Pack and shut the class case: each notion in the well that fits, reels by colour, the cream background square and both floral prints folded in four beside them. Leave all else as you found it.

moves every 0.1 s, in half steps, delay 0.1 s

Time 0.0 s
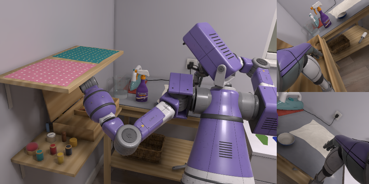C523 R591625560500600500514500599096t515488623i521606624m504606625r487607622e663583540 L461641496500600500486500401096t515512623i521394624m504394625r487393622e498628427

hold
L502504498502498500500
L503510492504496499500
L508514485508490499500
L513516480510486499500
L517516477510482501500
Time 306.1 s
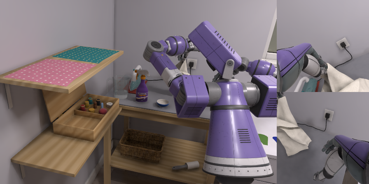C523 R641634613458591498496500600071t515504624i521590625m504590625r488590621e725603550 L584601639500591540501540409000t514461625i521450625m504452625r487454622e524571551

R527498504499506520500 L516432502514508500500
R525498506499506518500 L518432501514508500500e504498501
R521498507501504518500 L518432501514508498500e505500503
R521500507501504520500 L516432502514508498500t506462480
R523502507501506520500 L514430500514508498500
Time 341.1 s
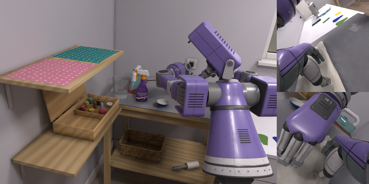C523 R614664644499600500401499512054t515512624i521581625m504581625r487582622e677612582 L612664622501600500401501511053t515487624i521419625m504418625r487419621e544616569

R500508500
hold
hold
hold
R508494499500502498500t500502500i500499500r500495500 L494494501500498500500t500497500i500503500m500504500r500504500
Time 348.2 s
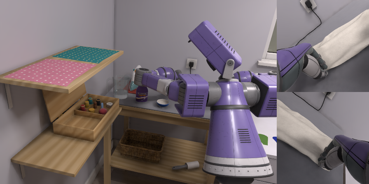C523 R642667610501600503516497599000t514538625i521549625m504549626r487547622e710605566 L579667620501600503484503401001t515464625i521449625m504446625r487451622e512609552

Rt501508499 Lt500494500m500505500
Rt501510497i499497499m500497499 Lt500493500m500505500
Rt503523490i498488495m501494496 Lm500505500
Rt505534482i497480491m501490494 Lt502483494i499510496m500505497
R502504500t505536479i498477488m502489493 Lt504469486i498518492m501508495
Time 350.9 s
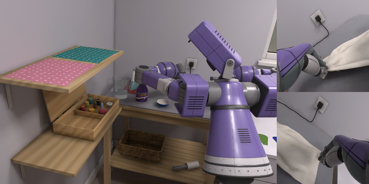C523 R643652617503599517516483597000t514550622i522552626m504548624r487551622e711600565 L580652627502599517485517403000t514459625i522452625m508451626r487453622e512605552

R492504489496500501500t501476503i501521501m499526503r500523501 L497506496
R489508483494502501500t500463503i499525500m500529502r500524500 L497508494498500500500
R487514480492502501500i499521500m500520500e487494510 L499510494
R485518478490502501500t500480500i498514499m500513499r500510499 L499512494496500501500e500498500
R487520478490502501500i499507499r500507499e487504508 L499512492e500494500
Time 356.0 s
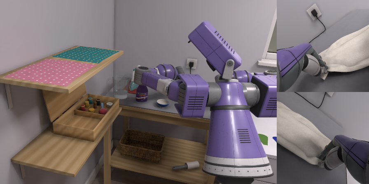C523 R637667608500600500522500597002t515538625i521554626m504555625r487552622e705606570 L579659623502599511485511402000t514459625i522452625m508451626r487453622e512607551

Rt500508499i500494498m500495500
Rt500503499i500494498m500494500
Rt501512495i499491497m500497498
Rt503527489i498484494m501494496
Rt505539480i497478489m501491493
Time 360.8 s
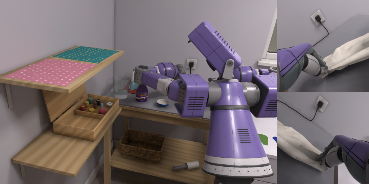C523 R641653613504599517519483597000t513545624i522550626m502551625r487547622e709600567 L580653626503599517485517403000t514459625i522452625m508451626r487453622e512605551

R504486514504500499500 L502486512504502499500
R507476521508500499500 L503476520508502499500
R508468525510500499500 L504468528510502499500
R511460533512500498500 L509462535512502498500
R512456539512500498500 L512458539512502498500e514486512
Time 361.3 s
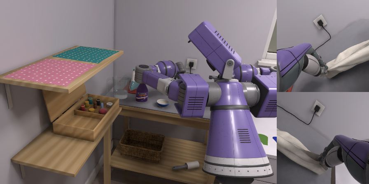C523 R642647618504597522519477596000t513545624i522550626m502551625r487547622e709599566 L581647631504597522483523404000t514459625i522452625m508451626r487453622e513604552

R512456541512500498500 L510456541512502498500e514480510
R510458541514500498500 L508456541512502496500
R510460541514500498500 L510458543514502496500
R510462543512500498500 L511464545512502498500
R511464545512500498500 L511462545512500498500
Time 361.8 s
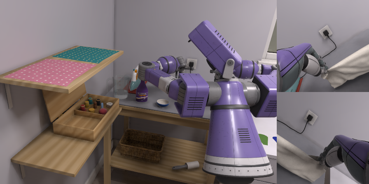C523 R646636629506594533518466592000t513545624i522550626m502551625r487547622e710596565 L584636643507594533482533407000t514459625i522452625m508451626r487453622e517601555

R511466547512500498500 L511462547512500498500
R509464547512500498500e492490503 L511464549512500498500
R509464547512500498500e492486503 L511468549512500498500e529492520
R509466549510500499500 L509470547512500498500e529492518
R512466551510500499500 L509466549512500498500e533490519
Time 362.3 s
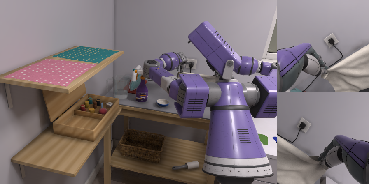C523 R648626642508590542517457589000t513545624i522550626m502551625r487547622e709593566 L587626656508591542482542411000t514459625i522452625m508451626r487453622e524599560

R511470549510500499500 L512470551510500497500e537496521
R514470551512500498500 L512468553510500497500e539492518
R514474551510500499500 L512472551510500499500
R511476549510500499500 L511474549510500499500
R511476545510500499500 L510478543510498499500
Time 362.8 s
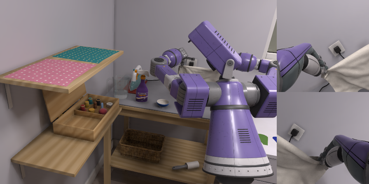C523 R652618656510586549517450585000t513545624i522550626m502551625r487547622e706591568 L590618670510587549483550415000t514459625i522452625m508451626r487453622e534597565

R510480537 L509482535508498499500
R506486525504500499500 L508488525
R504492516504500499500 L502492516504500499500
R503496508
hold
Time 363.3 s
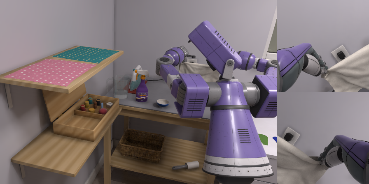C523 R654614664510584553516446582000t513545624i522550626m502551625r487547622e704591569 L592614677510584553484554417000t514459625i522452625m508451626r487453622e542597568

L500500500
hold
R500500500
hold
hold
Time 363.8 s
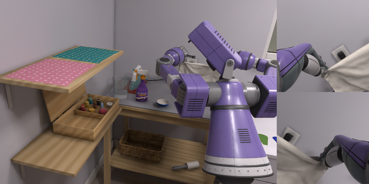C523 R654614664510584554516445582000t513545624i522550626m502551625r487547622e703591569 L592614677510584554484555418000t514459625i522452625m508451626r487453622e542597568

hold
hold
hold
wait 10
R498510498 L500510498
R497524496 L499522496
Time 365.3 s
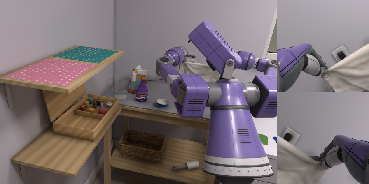C523 R654614664510584554516445582000t513545624i522550626m502551625r487547622e703591569 L592614677510584554484555418000t514459625i522452625m508451626r487453622e542597568

R495538493 L497536490
R494548485e506516499 L494546485
R492554473e512516498 L494554473e464526489
R492552461e515520494 L490552463
R489550453e515518494 L489548453
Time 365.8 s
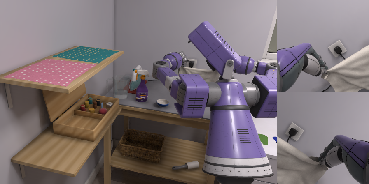C523 R652624660510584554516445582000t513545624i522550626m502551625r487547622e705595569 L591625673510584554484555418000t514459625i522452625m508451626r487453622e537602567

R486548447 L488548449
R486546445 L486546447
R486546445 L488542447498500500500
R488546447498500500500 L488542447
R488544447e506514497 L488542447498502500500
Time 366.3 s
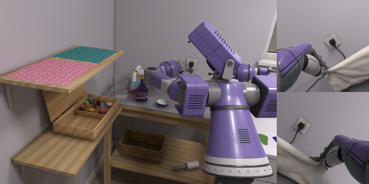C523 R649637647510584554516445582000t513545624i522550626m502551625r487547622e708601568 L587637660510584554484555418000t514459625i522452625m508451626r487453622e524611561

R488542445496500501500e500512500 L486544445496502501500
R488542443e502514500 L486546445496500501500e465522471
R488542445e500518500 L488544447e470518474
R488542447498500500500 L490538447496500501500
R488544445496500501500 L490542443
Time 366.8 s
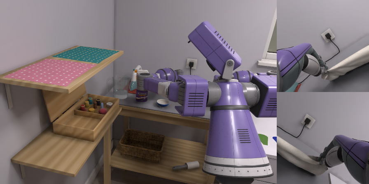C523 R646648632510585553516447583000t513545624i522550626m502551625r487547622e709605567 L584648645510585552484553417000t514459625i522452625m508451626r487453622e515617553

R486542443494500501500 L488542443496500501500
R486540443494500501500 L488542445494500501500
R488538445492500501500e489518506 L488542445492500501500
R491532453492500501500e489512506 L489534451492500501500
R492528461492500501500e491510505 L490526459492500501500
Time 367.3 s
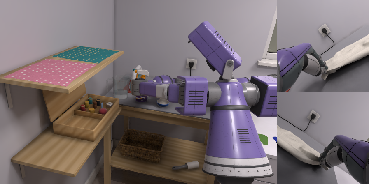C523 R642659617509587549517451585000t513545624i522550626m502551625r487547622e707611568 L581659630509587548484549415000t514459625i522452625m508451626r487453622e508622546

R494520475 L492516473
R496512484496500501500 L495510482496500501500
R499506492 L497506492
hold
hold
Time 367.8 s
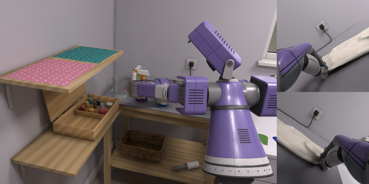C523 R641664610508589545517454587000t513545624i522550626m502551625r487547622e706614569 L579663623509589545483546413000t514459625i522452625m508451626r487453622e505623542

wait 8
R500498498t506529485i497482492m502492496r500502500 Lt505469484i497516492m497509495r500497500
R500496498500500498500t504508495i499499498m502504498r500508500 L502498498t503489494i499499500m497497499r499489501
R500496498t502485500i501515500m501514500r499518501 L502498498500502500500t501512500i500481502m497485500r499480501
R499496496t502477501i500520500m501518500r500519500 L502496498t502520501i500478501m499481501r500479500
Rt503474501i498519499m501516500r501513500 L502496498t503523501i499478499m499485500
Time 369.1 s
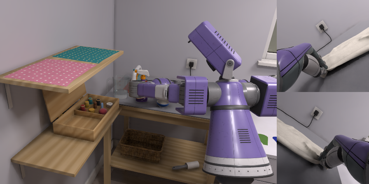C523 R641663610509589545517454587000t513544623i522554626m503557625r487555622e706613569 L579663623509589544483545413000t513459623i522447626m505447625r487443622e505623542

R501498496t501486501i499511500m501508500r501509499 L501496496t500512500i499490499m499489500r501493499
R502498498t500496500i499503500 Lm499495499
Rt500501500 Lt500499500i500501500m500497500
Lt500499500
hold
